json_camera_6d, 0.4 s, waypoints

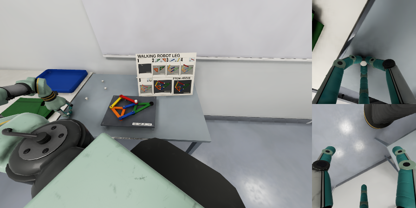R 451 104 218, 0 65 76, -39 -70 59, 142, tips 0 -82 147, 71 41 147, -71 41 147. L -586 64 693, 0 65 76, 48 -67 57, 11, tips 0 12 146, 12 -7 146, -12 -7 146. Base. Head 33 50. Camera 583, 0 -65 -76
{"right": {"position": [0.451, 0.104, 0.218], "rotation": [-0.920, 0.299, -0.253, -0.391, -0.703, 0.594], "gripper": 0.142, "thumb": [0.000, -0.082, 0.147], "index": [0.071, 0.041, 0.147], "middle": [-0.071, 0.041, 0.147]}, "left": {"position": [-0.586, 0.064, 0.693], "rotation": [-0.877, -0.365, 0.312, 0.480, -0.670, 0.567], "gripper": 0.011, "thumb": [0.000, 0.012, 0.146], "index": [0.012, -0.007, 0.146], "middle": [-0.012, -0.007, 0.146]}, "base": [0.000, 0.000, 0.000], "head": [0.573, 0.865]}

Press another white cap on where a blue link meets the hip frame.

{"right": {"position": [0.451, 0.105, 0.218], "rotation": [-0.916, 0.304, -0.261, -0.400, -0.697, 0.595], "gripper": 0.142, "thumb": [0.000, -0.082, 0.147], "index": [0.071, 0.041, 0.147], "middle": [-0.071, 0.041, 0.147]}, "left": {"position": [-0.579, 0.032, 0.656], "rotation": [-0.877, -0.367, 0.309, 0.480, -0.669, 0.568], "gripper": 0.000, "thumb": [0.000, -0.001, 0.138], "index": [-0.005, 0.003, 0.135], "middle": [0.006, 0.003, 0.134]}, "base": [0.000, -0.001, 0.000], "head": [0.573, 0.865]}
